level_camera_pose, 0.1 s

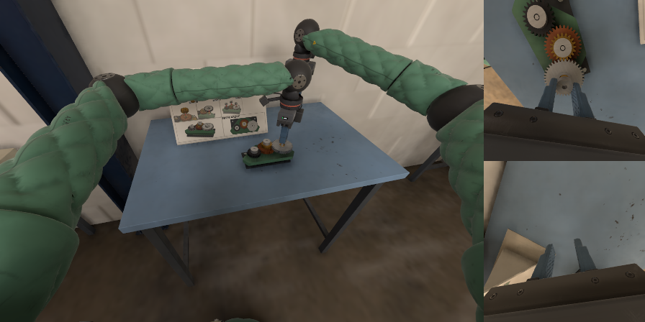R 233 309 784, 0 100 0, 86 0 -51, 35. L 152 377 532, 0 100 0, 39 0 92, 27. Camera 482, 0 68 73, 100 0 0
R558577446500600500586500449035 L538594383500600500539500592027

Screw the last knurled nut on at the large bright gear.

L538595383500600500539500592000
